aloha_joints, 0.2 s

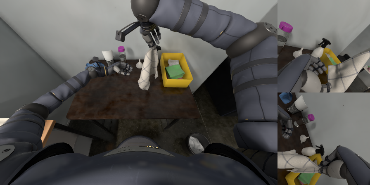R joints 98 19 -78 102 55 -108 43, 549 -68 1045, 12 -49 -86, 95 31 -5, 0, tips 15 43 126, 23 52 126, 4 48 126, -13 47 121, -28 49 109. L joints 43 43 -55 88 131 -34 4, 560 62 869, -27 -93 -25, -96 28 0, 34, tips 15 -22 124, 21 -71 125, 4 -71 126, -13 -72 122, -28 -74 110. Torso joints 603. Base. Head 0 57. Camera 120 0 1300, 54 0 -84, 0 -100 0
[0.752, 0.758, -0.967, 1.540, 2.283, -0.589, 0.069, 0.35, 0.015, -0.022, 0.124, 0.021, -0.071, 0.125, 0.004, -0.071, 0.126, -0.013, -0.072, 0.122, -0.028, -0.074, 0.110, 1.715, 0.333, -1.356, 1.777, 0.968, -1.879, 0.748, 0.00, 0.015, 0.043, 0.126, 0.023, 0.052, 0.126, 0.004, 0.048, 0.126, -0.013, 0.047, 0.121, -0.028, 0.049, 0.109, 0.603, 0.000, 0.000, 0.000, 0.002, 1.001]

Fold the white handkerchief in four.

[0.752, 0.758, -0.967, 1.540, 2.283, -0.589, 0.069, 0.36, 0.015, -0.022, 0.125, 0.021, -0.071, 0.126, 0.004, -0.071, 0.126, -0.013, -0.072, 0.122, -0.027, -0.074, 0.109, 1.715, 0.333, -1.356, 1.777, 0.968, -1.879, 0.748, 0.00, 0.017, 0.062, 0.119, 0.020, 0.041, 0.122, 0.004, 0.043, 0.124, -0.013, 0.047, 0.121, -0.028, 0.049, 0.109, 0.603, 0.000, 0.000, 0.000, 0.001, 1.001]
